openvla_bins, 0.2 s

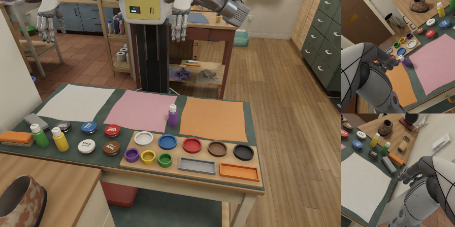R -485 -340 942, -1 79 61, -15 60 -79, 98, tips 9 -5 134, 25 108 136, 7 111 135, -11 110 131. L 30 -326 888, 0 78 63, 15 -62 77, 104, tips 9 10 133, 25 -112 135, 7 -113 135, -11 -113 131. Base. Camera 1376, 0 -78 -63

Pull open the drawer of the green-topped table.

156 137 139 119 127 129 229 129 122 126 128 131 127 128 127 128 128 125 128 128 128 128 128 128 128 255 128 128 128 128 128 128 128 128 128 128 128 128 128 128 128
